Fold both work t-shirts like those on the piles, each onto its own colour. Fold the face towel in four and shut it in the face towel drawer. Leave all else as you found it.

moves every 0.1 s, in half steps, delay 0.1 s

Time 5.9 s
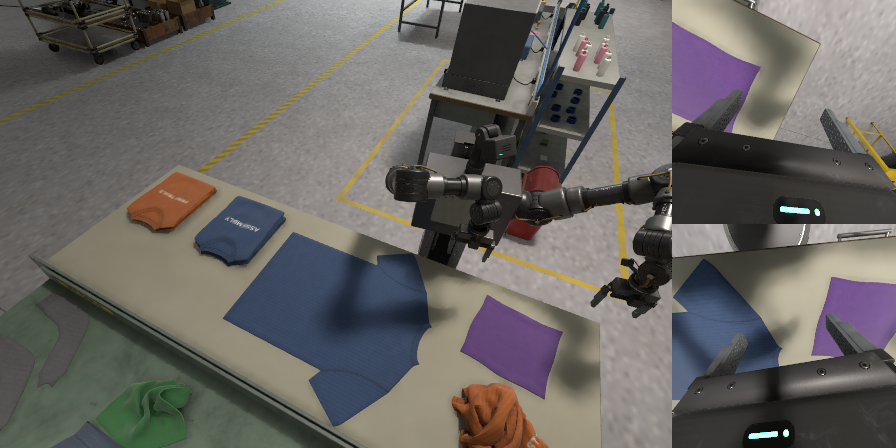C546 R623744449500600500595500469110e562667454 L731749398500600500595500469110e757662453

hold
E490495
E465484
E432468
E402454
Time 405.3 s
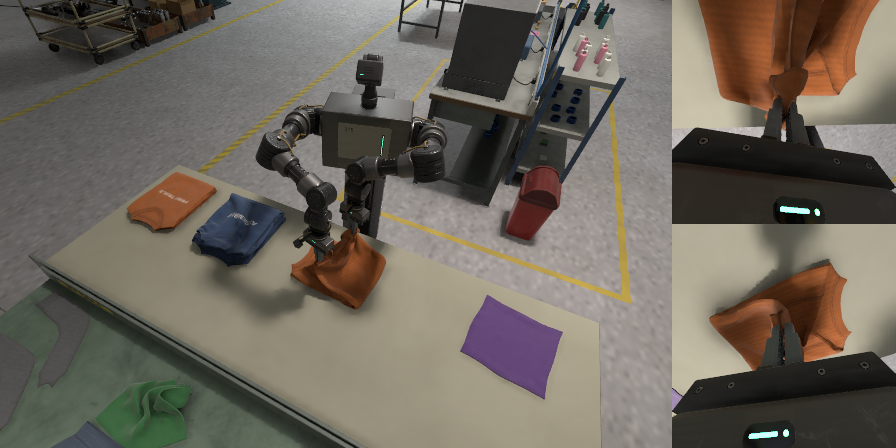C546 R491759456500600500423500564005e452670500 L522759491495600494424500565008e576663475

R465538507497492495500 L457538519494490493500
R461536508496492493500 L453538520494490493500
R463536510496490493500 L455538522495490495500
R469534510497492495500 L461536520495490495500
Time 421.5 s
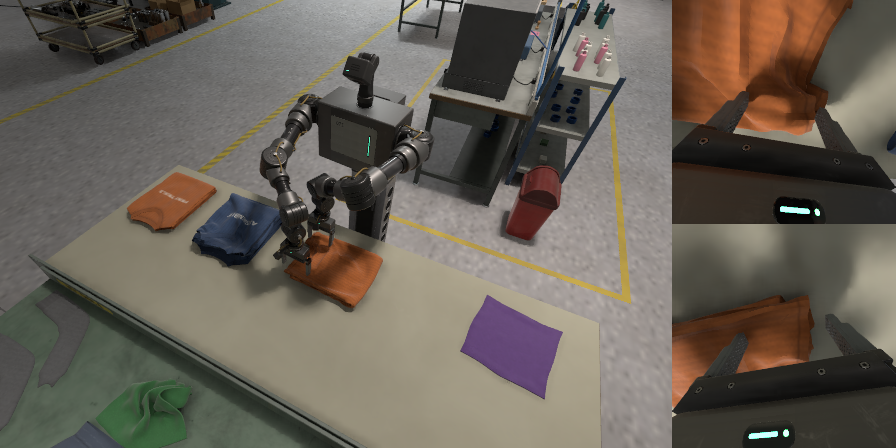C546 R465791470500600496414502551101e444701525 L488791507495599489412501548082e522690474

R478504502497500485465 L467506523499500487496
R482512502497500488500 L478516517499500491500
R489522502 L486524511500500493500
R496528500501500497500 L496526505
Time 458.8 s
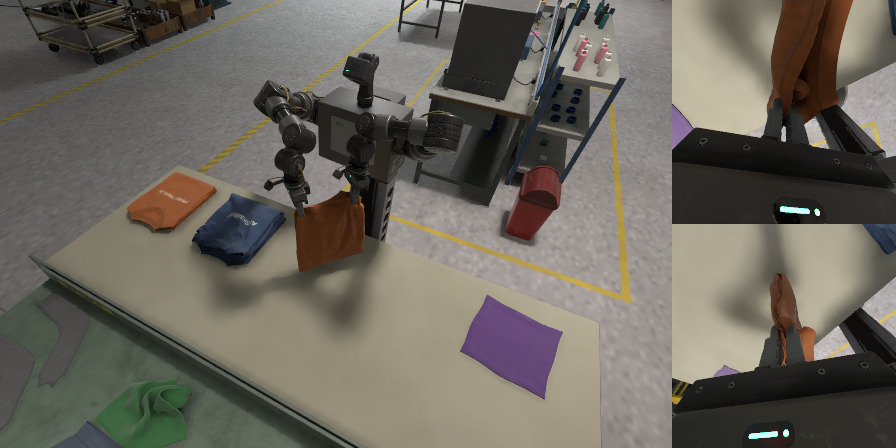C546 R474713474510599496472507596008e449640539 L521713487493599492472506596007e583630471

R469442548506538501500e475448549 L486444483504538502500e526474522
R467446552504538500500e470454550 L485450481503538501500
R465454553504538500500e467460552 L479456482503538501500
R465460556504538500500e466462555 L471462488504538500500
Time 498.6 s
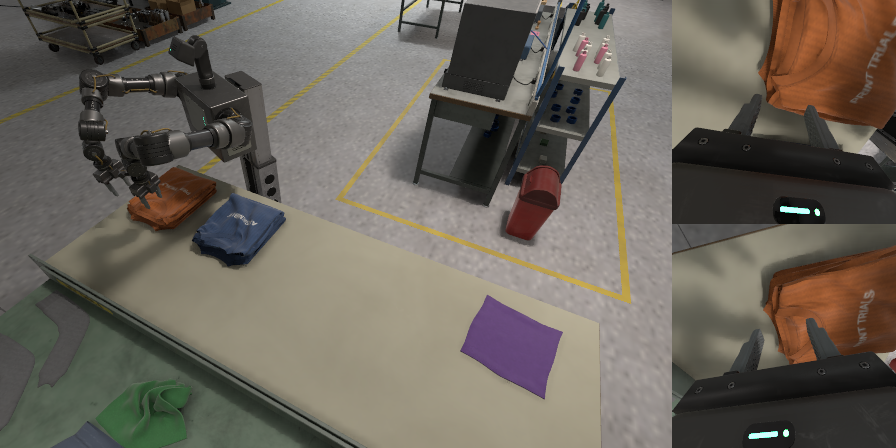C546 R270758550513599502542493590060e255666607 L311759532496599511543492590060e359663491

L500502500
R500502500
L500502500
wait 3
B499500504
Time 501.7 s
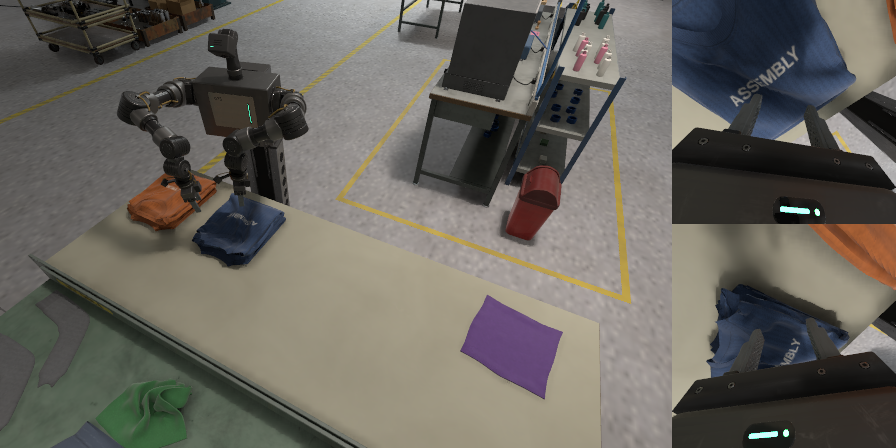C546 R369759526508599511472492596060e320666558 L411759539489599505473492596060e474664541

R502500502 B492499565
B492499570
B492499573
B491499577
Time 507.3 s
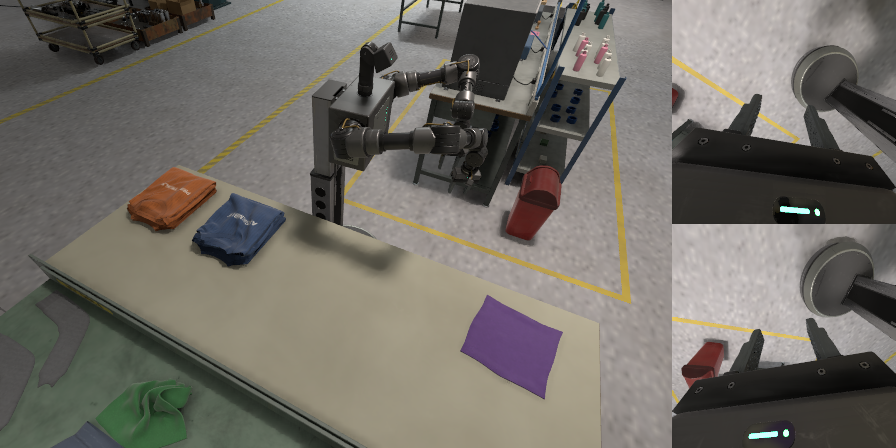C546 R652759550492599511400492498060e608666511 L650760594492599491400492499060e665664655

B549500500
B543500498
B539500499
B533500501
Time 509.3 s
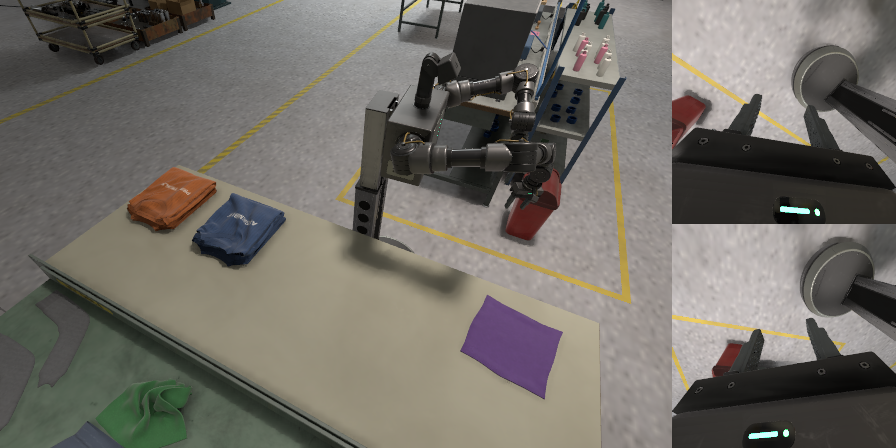C546 R705758527492599510400492497060e664666487 L703759572492599491400492498060e721664631

B558500501
B561500501
B564500501
B566500501
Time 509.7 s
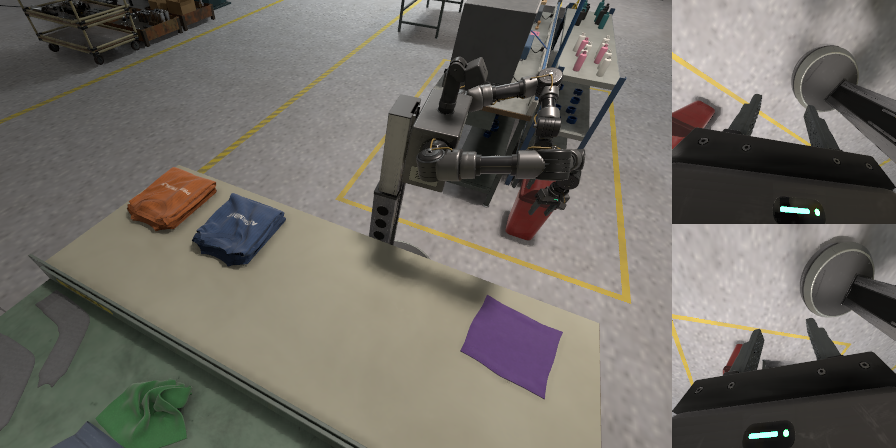C546 R729758517492599510400492497060e689666477 L727759562492599491400492498060e745664621

B568500501
B570500501
B573500501
B572500501
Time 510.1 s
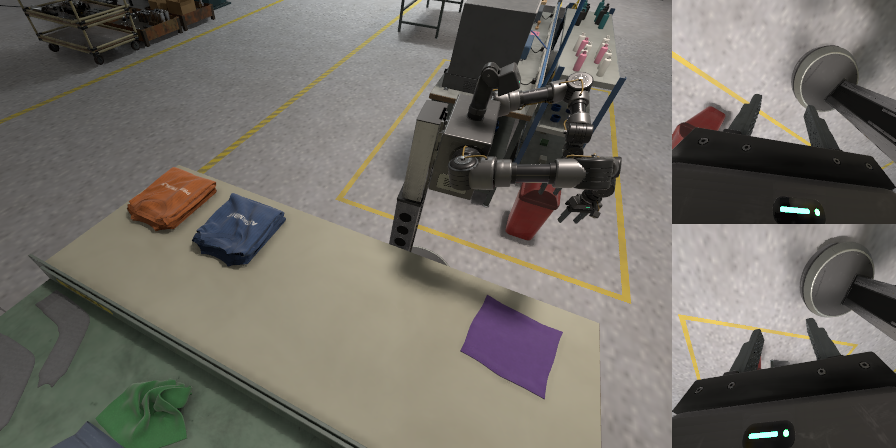C546 R757758506492599510400492497060e717666465 L755759550492599491400492498060e773664610

B572501501
B572501501
B572500500
B570500499
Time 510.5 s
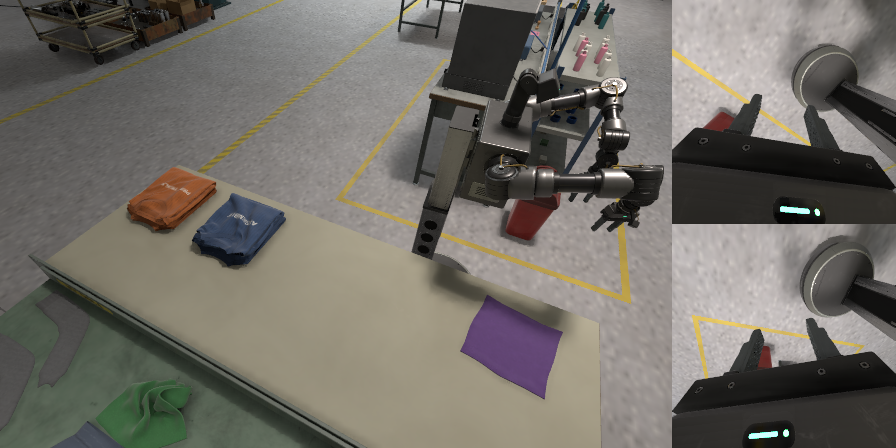C546 R786758495492599510400492496060e746666453 L784759539492599491400492497060e801664598

B567500500
B566500501
B564500501
B561500501
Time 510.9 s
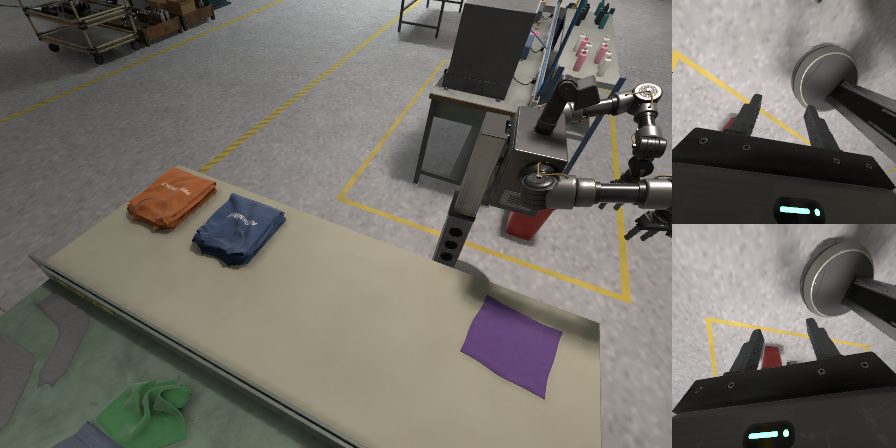C546 R813759483492599510400492496060e773666443 L811759527492599491400492497060e828664587

B557500501
B553500501
B549500501
B544500500
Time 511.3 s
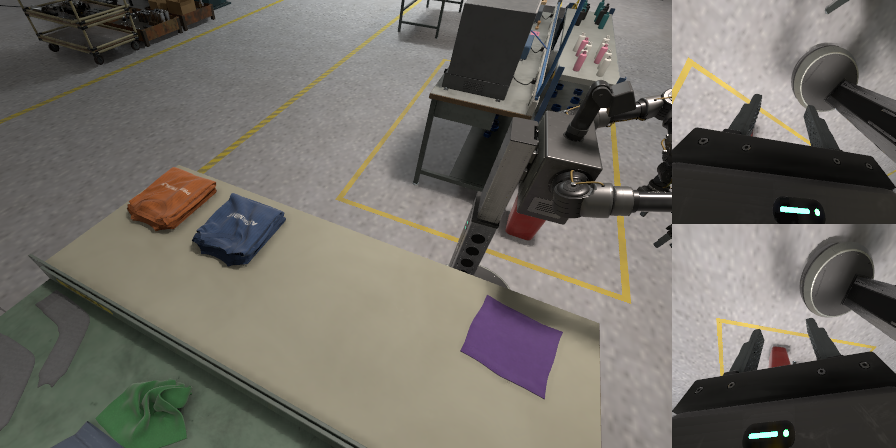C546 R838759473491599510400492496060e794666434 L835760517492599491400492497060e849664579

B538500500
B533500500
B529500501
B523500501
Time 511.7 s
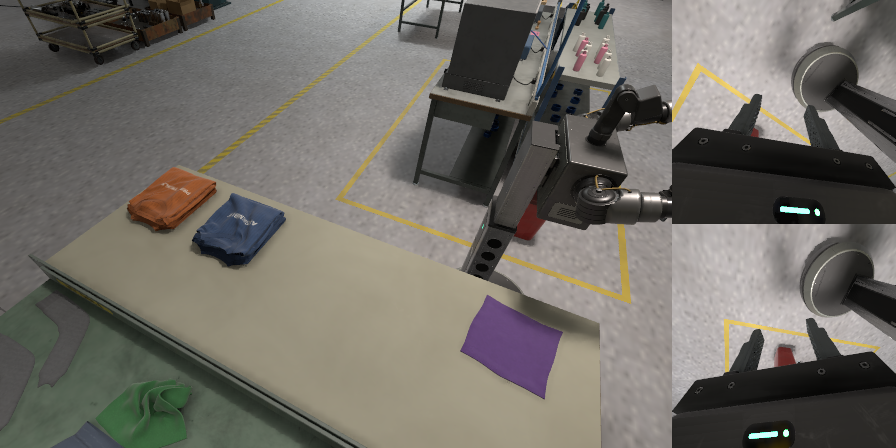C546 R850759468491599510400492496060e808666428 L848760512492599491400492497060e863664573

B517500500
B511500500
B505500501
B501500499
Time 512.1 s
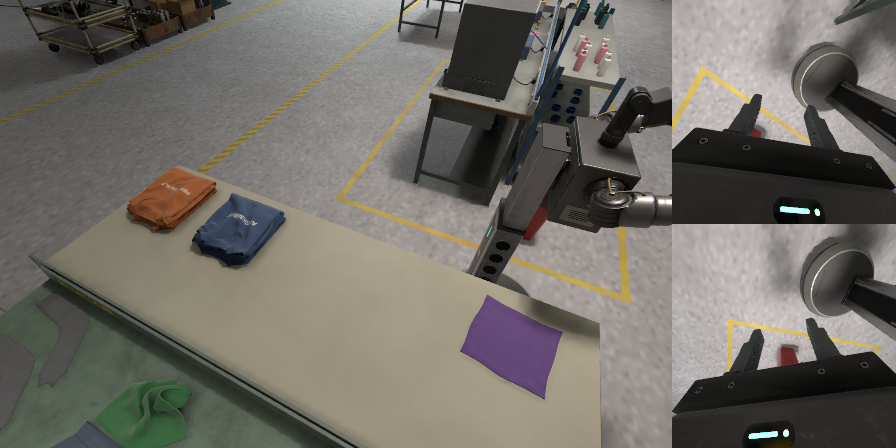C546 R857759465491599510400492496060e813666426 L854760510492599491400492497060e868664571

B500500494
B500500487
B500500481
B500500474
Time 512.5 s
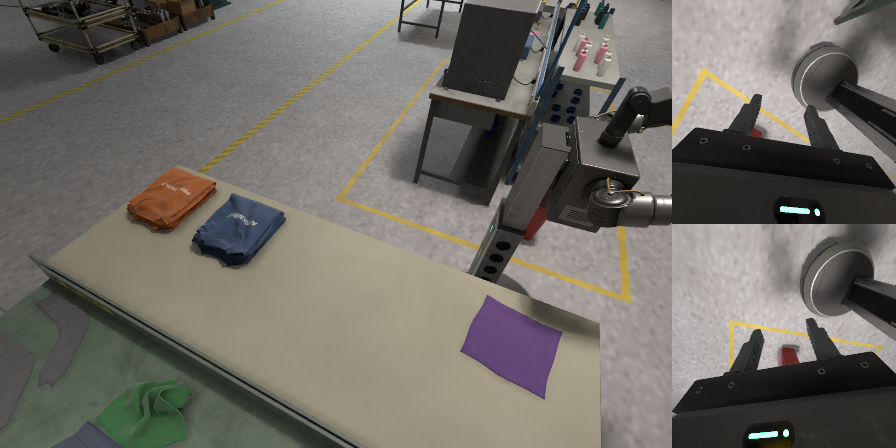C546 R855758463492599510400492499060e810666424 L853759507492599491400492500060e869664566

B500500468
R497498499 L497498499 B500500461
B500500456
R499500498 L499500498 B500500450
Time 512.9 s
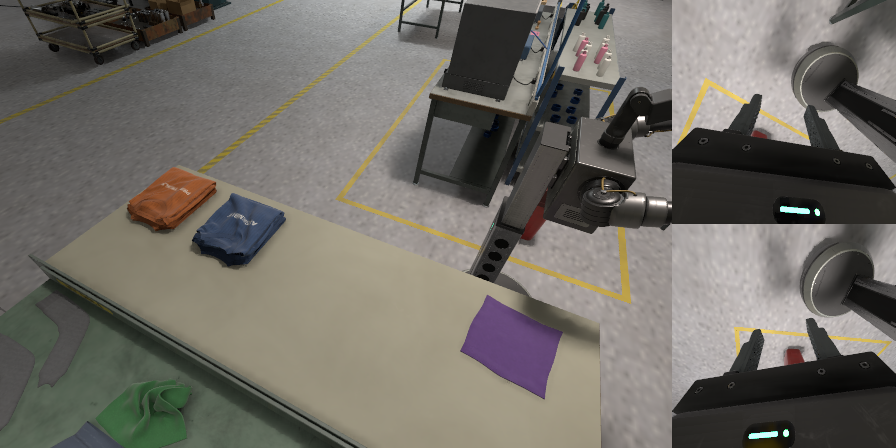C546 R847758449493599511401492511060e798666416 L850759493491599492401492512060e873664551

B500500445
L499500498 B500500441
R497500500 L499500498500502500500 B500500437
R497498500 B500500431
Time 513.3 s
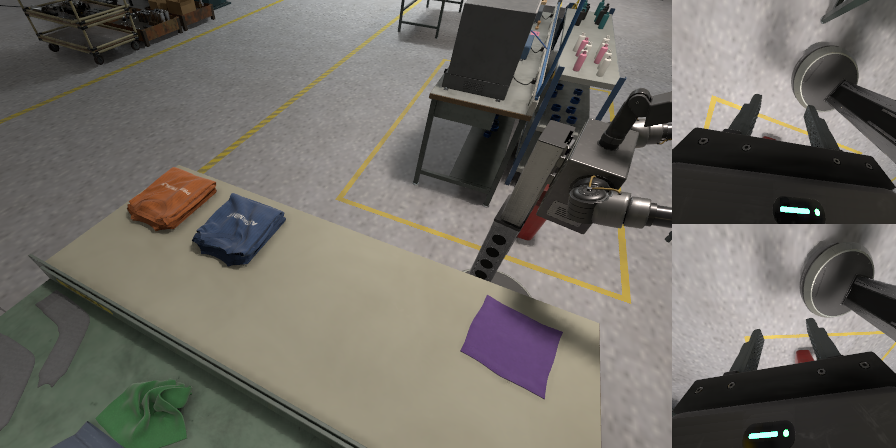C546 R831759430495599512404492528060e778666407 L843759473490599494405492529060e875664527

R497498500500502500500 B500500428
R499500499 B500500425
L499498499 B500500423
L497498500 B500500420
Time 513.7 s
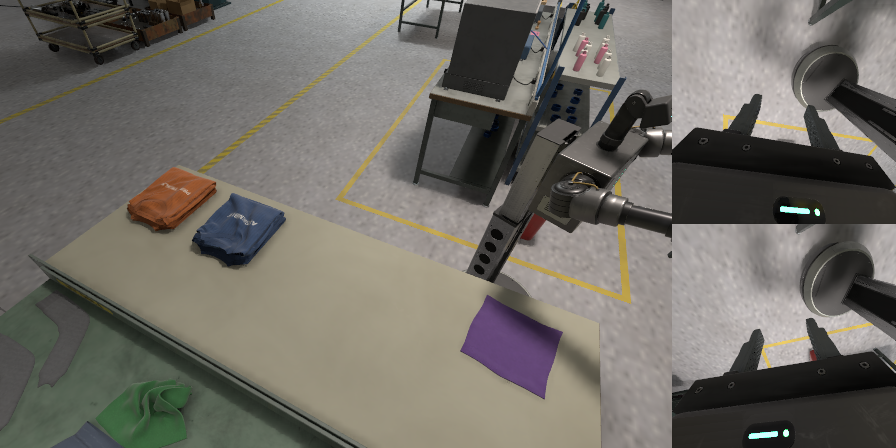C546 R811759414498599513412492547060e750666400 L831760453489599496412492548060e872664496

B500500418
R497498501 B500500416
B500500414
L498500499 B500500415
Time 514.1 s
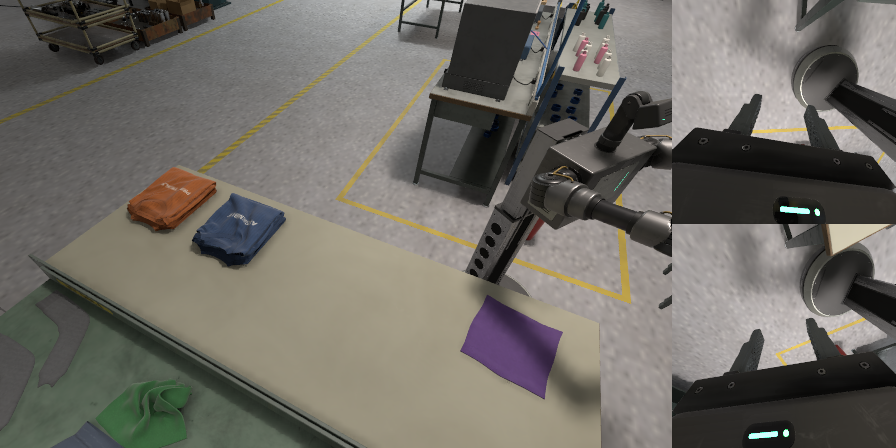C546 R781759399501599513426492567060e718666401 L810759432488599499427492568060e861664463

B500500414
B500500415
B500500416
B500500417
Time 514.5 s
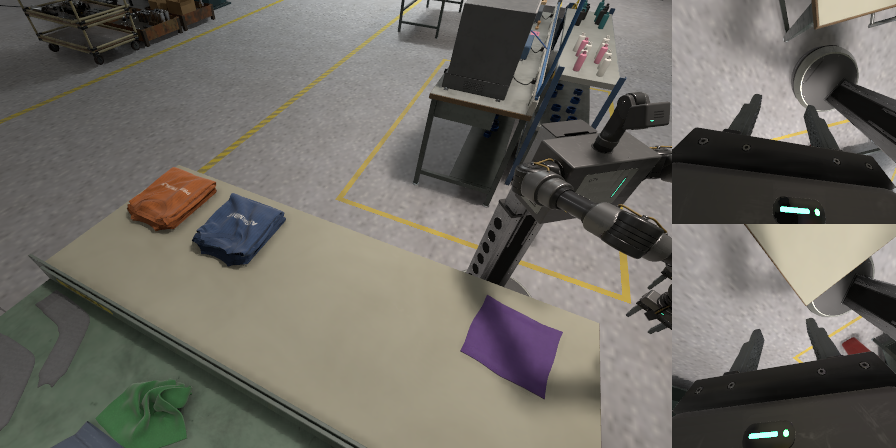C546 R743759391505599513448492585060e687666409 L781760415488599503449492586060e841664433

B500500418
B500500420
B500500424
B500500427
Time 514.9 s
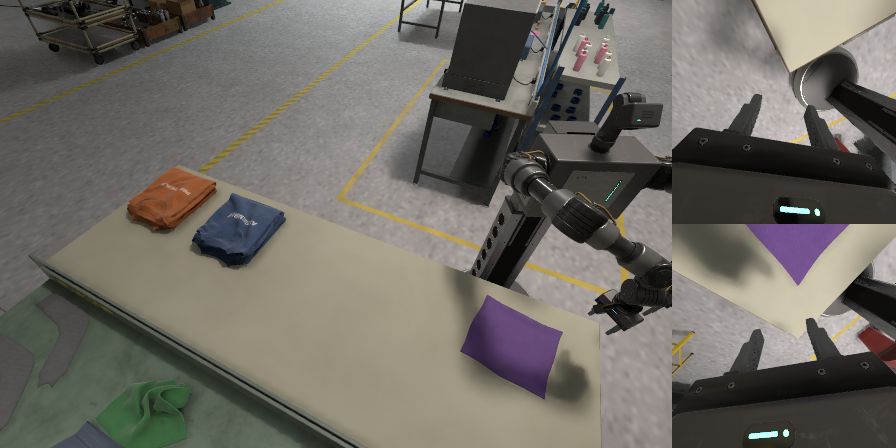C546 R715759393508599511468492594060e661666425 L756760408489599505469492595060e816664411

B500500431
B500500435
B500500439
R502500499 L502500501 B500500444
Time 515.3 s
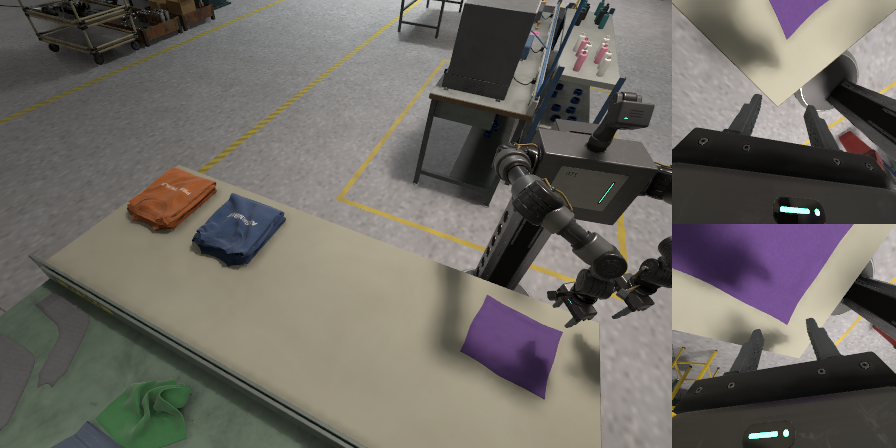C546 R686759401510599509490492599060e643666441 L729759407490599507491492599060e791664397

B500500449
B500500454
B500500461
B500500467
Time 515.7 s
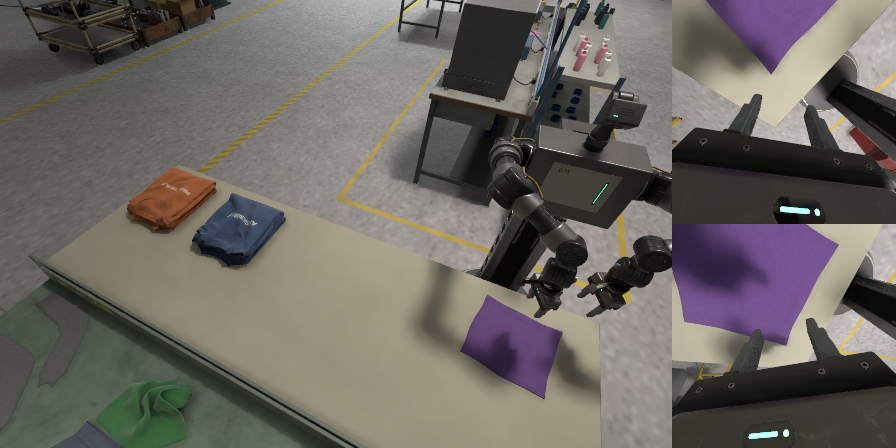C546 R670759408511599508502492600060e632666455 L715760409491599508503492600060e773664391

L502498499 B500500472
B500500477
R502500499 B500500484
R503500498500498500500 L502500499500498500500 B500500491
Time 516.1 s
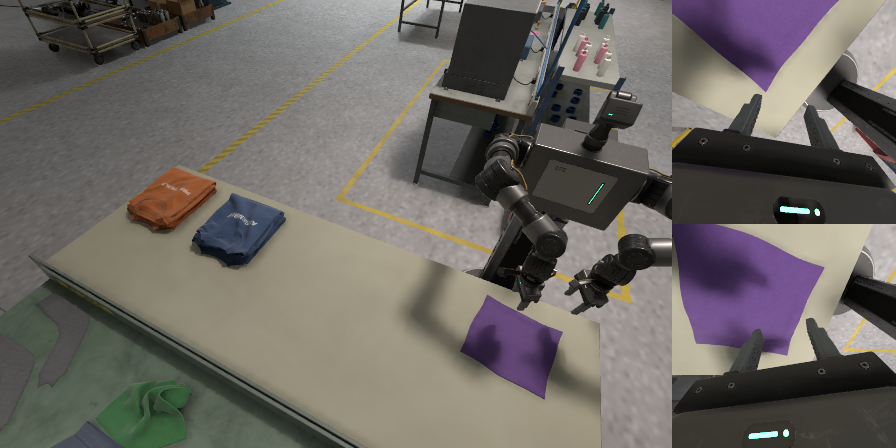C546 R661759414512599507510492599060e628666463 L706759411492599509511492599060e764664389

hold
hold
hold
L501500502
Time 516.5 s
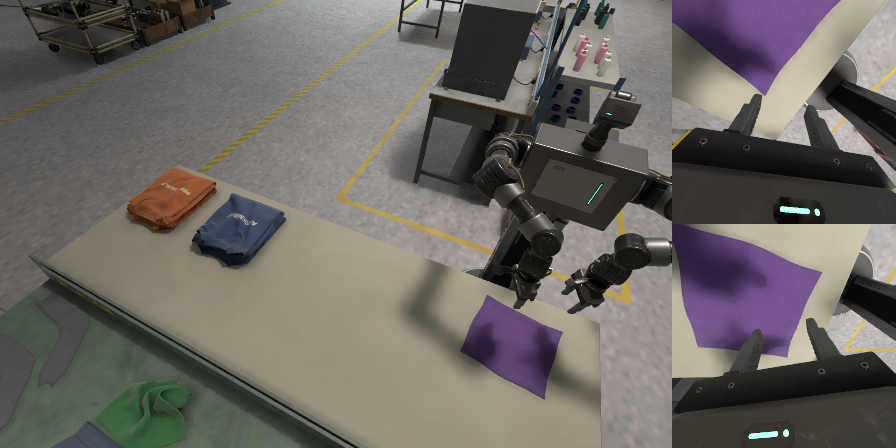C546 R661759415512599507510492599060e628666463 L705759411492599509511492599060e763664388

hold
hold
hold
B502500499
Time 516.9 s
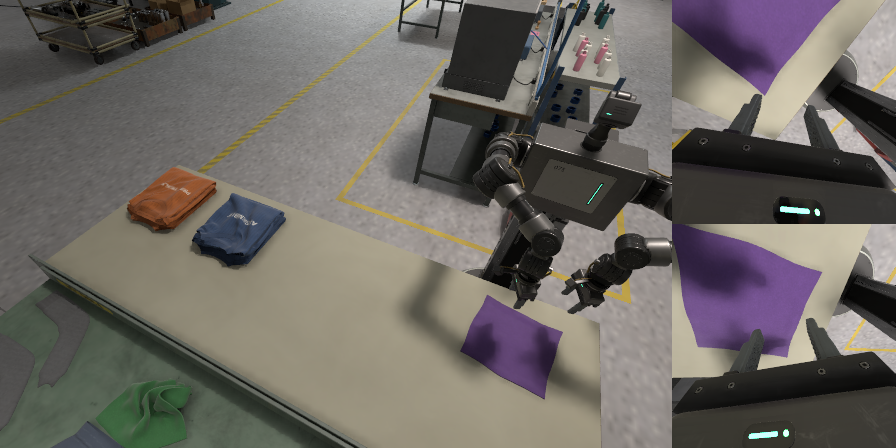C546 R661759415512599507510492599060e628666463 L705759411492599509511492599060e763664388

B512500495
B527500490
B538499485
B541499483
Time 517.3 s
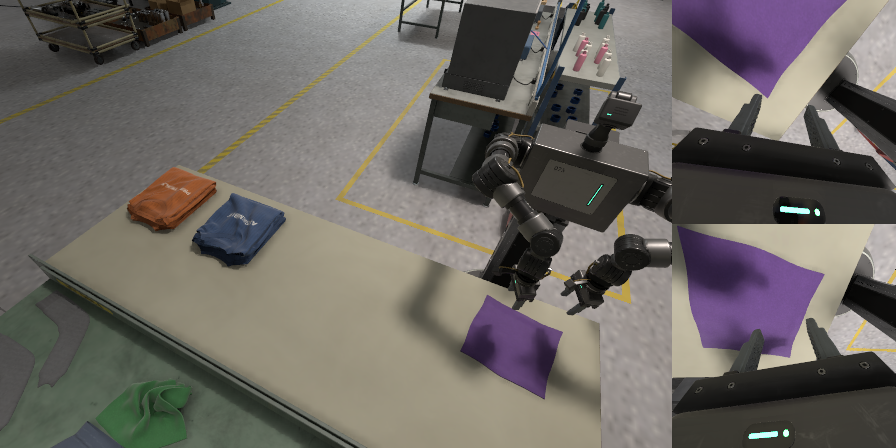C546 R656758411511599506512493599060e621666457 L700759406492599509513493599060e755664379

B533500488
B518500494
hold
hold
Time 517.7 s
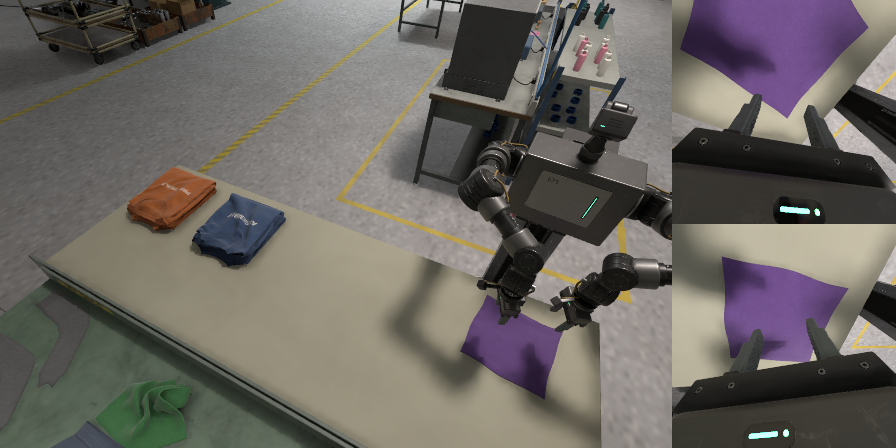C546 R643760400513599507515491598060e614665453 L687760394494599511516491598060e747663371

hold
hold
hold
hold
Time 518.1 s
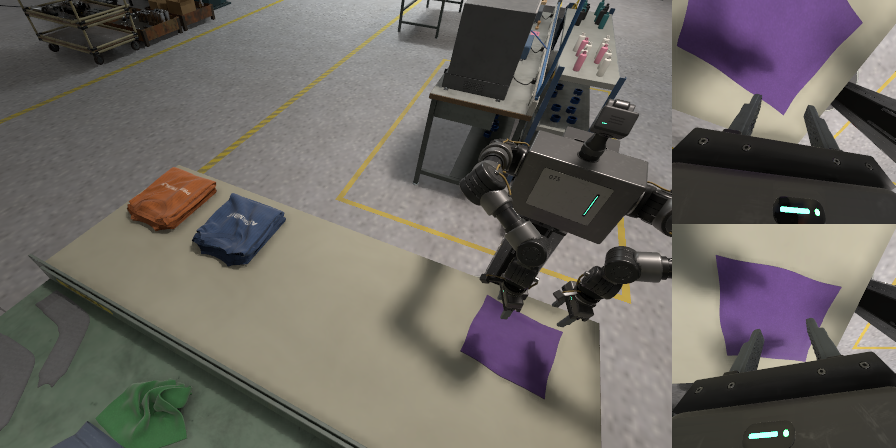C546 R647757405511599505515493599060e615666453 L691758399492599509517493598060e747663371

hold
hold
hold
hold
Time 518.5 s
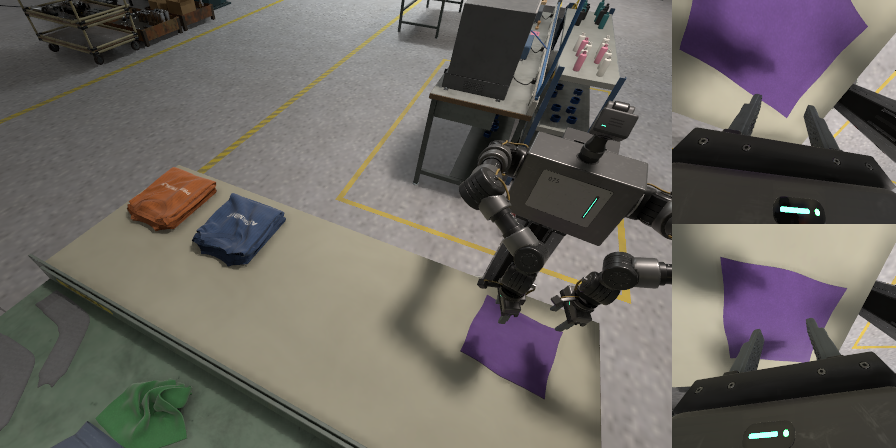C546 R645759402512599507515491598060e615666453 L689760396493599510516491598060e746664371

R493508493500504500503 L493508486500504500503
R484522479501508502494 L484522465500508500494
R477536472499514503500 L478534448497514499500
R474540472498518504487 L475538440496518501490
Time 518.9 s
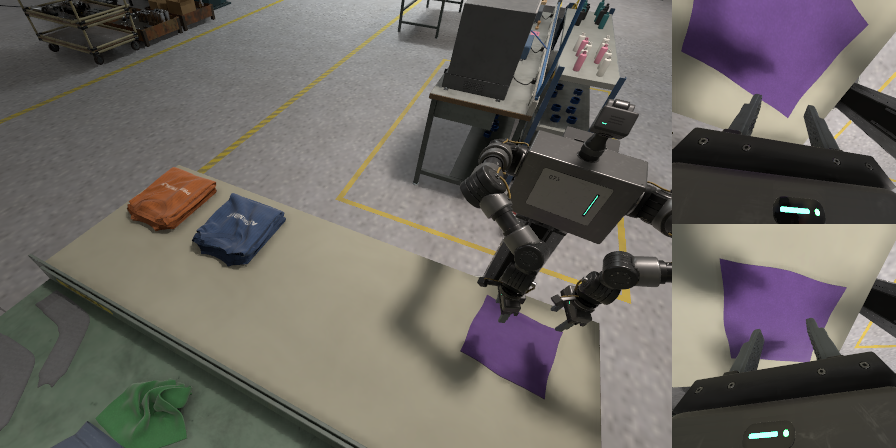C546 R643761400511599506519492598063e616669451 L687762393493599510520492598060e745666371

R472542473496520505500 L472540435494520502500
R470542469496522505496 L468542433494520502494
R472546468496522505500 L468542430496520501500
R472546468496520505496 L469544427496522501496
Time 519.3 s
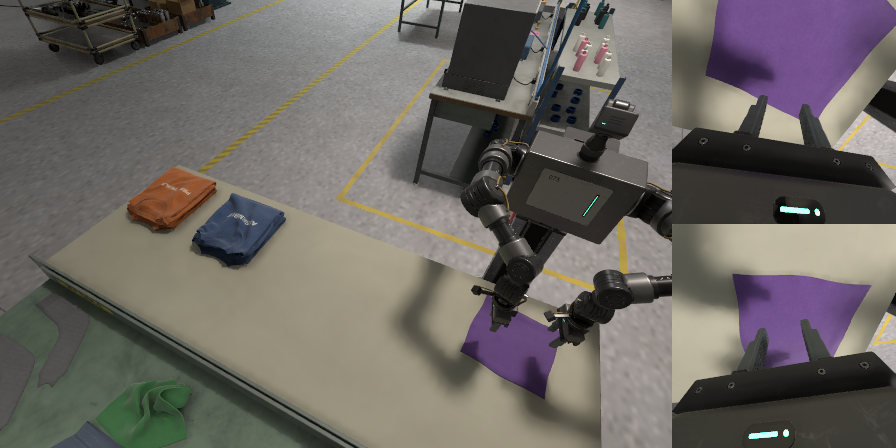C546 R638770394509600503533494594046e617677448 L681770380494600507533495594045e739672371

R472544468496520505500 L470544429496522501500
R472542468496520505496 L470544429493520500496
R473542470496520505500 L468544430493520500500
R471540471497520502500 L466542434494520502500e455550515
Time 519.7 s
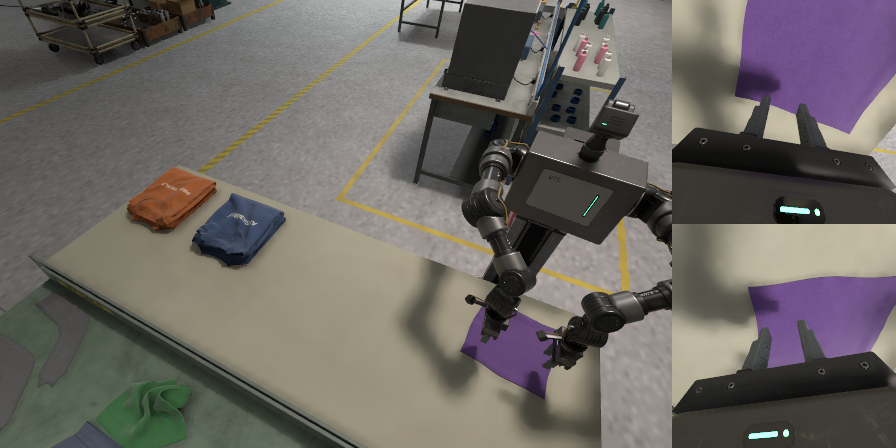C546 R631780387506600499548498588038e621686446 L674780363495600505549498587037e730680374

R476536475497518502500 L473536444496516501500e464554511
R482526480497512502500 L482526459497512499500e472542509
R491512489497506502500 L493512478e484520505
R498504497498502501503 L499504491498502501503e497508502
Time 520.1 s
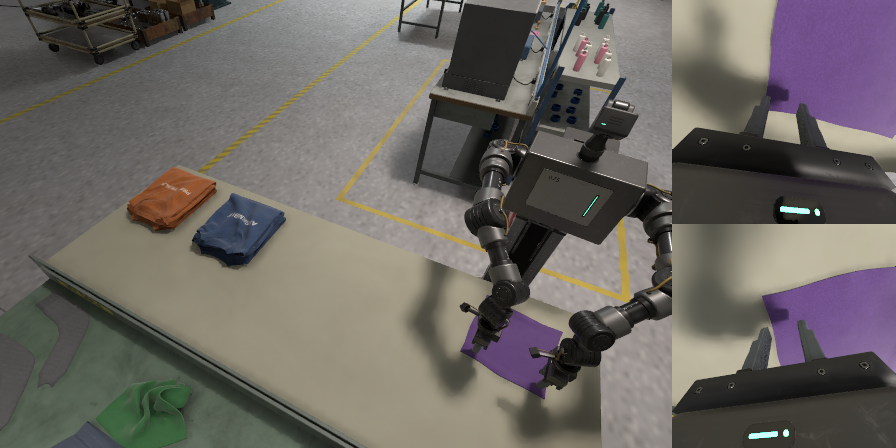C546 R627786383505600497556500583038e624692444 L670786354496600504556499583037e724688376

L500498500e503500498
Le503500498
R500500500500500500495 L500500500500500500495
hold
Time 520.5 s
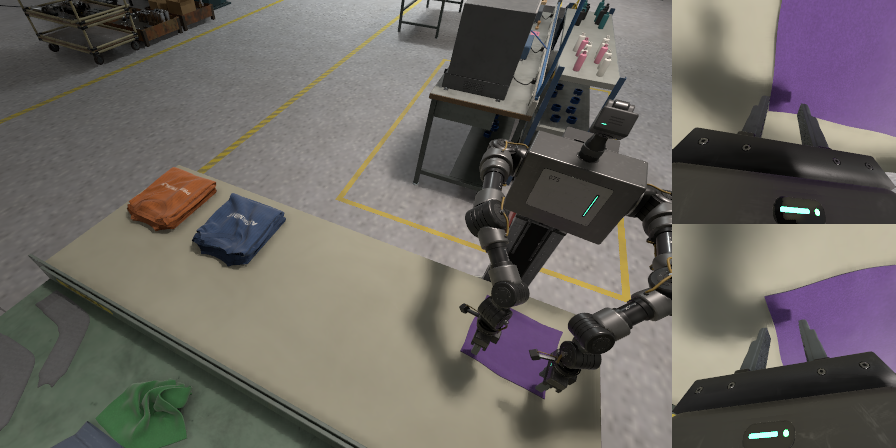C546 R627785383504600497556500583041e624692444 L670786354495600503556500583040e724688376

hold
R500498500500500500505
hold
hold
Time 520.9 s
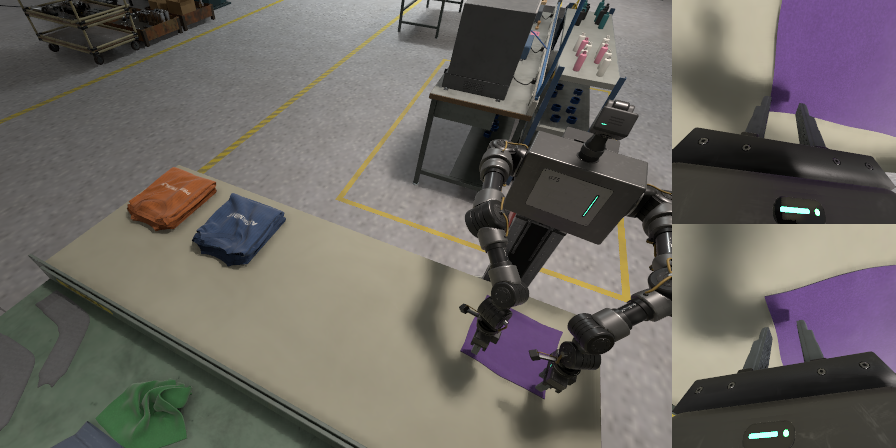C546 R627786383505600497556500583036e624692444 L670786354495600503556500583035e724688376

R502516503 L501514502
R503530505 L501528502500500500503
R501540504500500500503 L502538503
R501538502 L502536503
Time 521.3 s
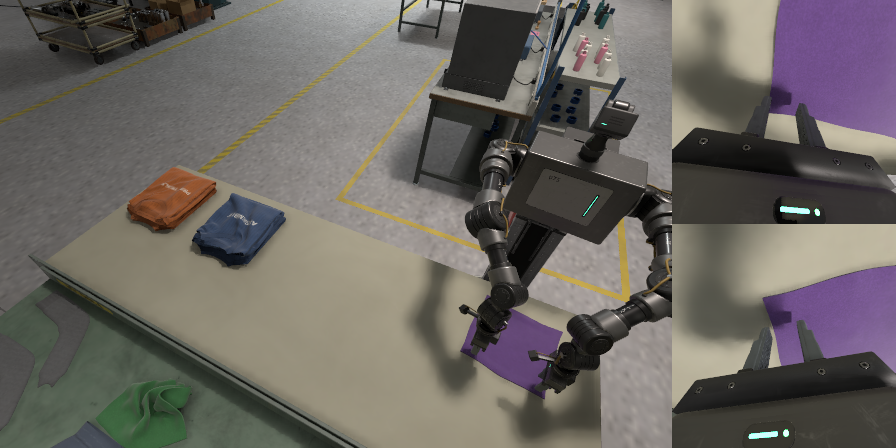C546 R628789384505600497556500583036e624695444 L670790354495600503557500583038e724691376

R500538500500500500495 L504536502500500500495
R500536500 L503532501
R498522501 L503522501
L500508500
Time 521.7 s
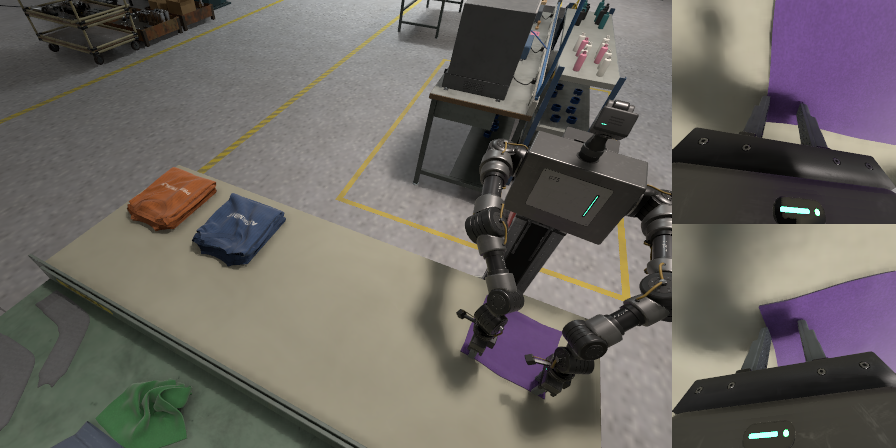C546 R628796384505600497556500583034e626700443 L671796355495600503557500582034e723696377

hold
R500508500
hold
hold
hold
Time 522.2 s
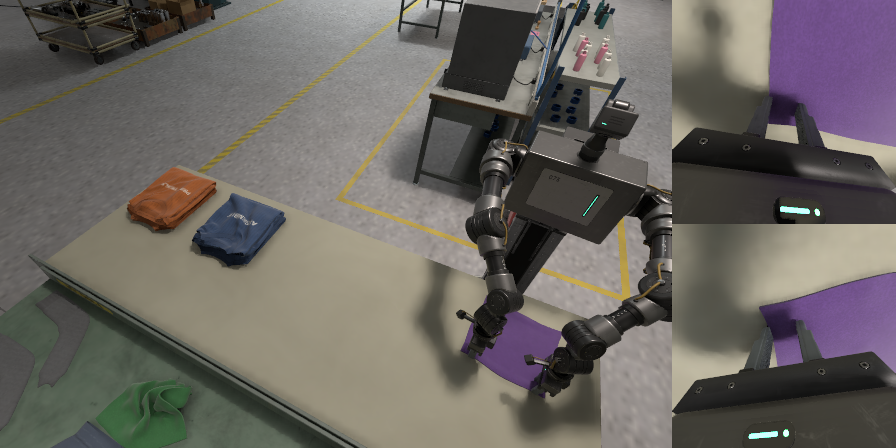C546 R628796384504600497556500583034e626700443 L671796355495600503557500583034e723696377

R501508502500500500494 L501506502500500500494
R501508504500500500490 L502506503500500500490
R501508504500500500490
R501508504500500500495 L501506502500500500496
R502508506 L502506503
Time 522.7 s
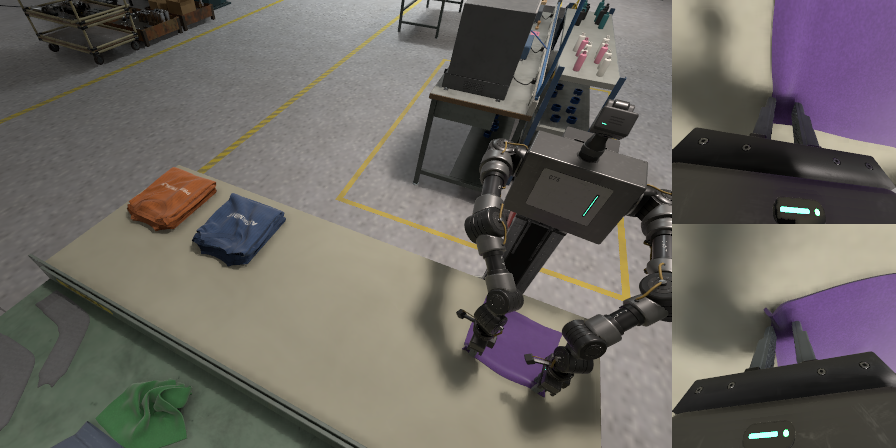C546 R628796384504600496556501583020e625700444 L671796355495600503557500583021e724695376

R502508506502500499496 L503506505500500500495
R502508506 L505506504
R502508506501500502495 L504508502502500499495
R503508508 L504506502
